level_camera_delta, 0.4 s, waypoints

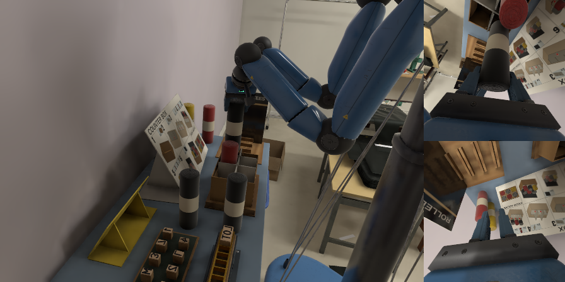R 119 341 1168, -37 92 12, -32 0 -95, 22. L 103 317 938, -3 85 52, -100 0 -5, 58. Camera 626, 3 44 90, 100 -6 0

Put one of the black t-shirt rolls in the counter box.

R500500500 L500529499500500500488
